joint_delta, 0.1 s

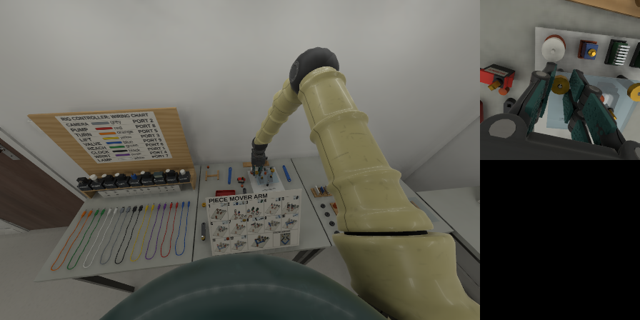R joints 113 2 7 88 -17 -26 22, 797 -175 70, -1 0 -100, -9 -100 0, 22. Torso joints 782. Base. Head -5 45. Camera 131 -8 853, 70 -6 -71, -9 -100 0

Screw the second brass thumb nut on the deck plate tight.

R500501500500500499499515 B500500500
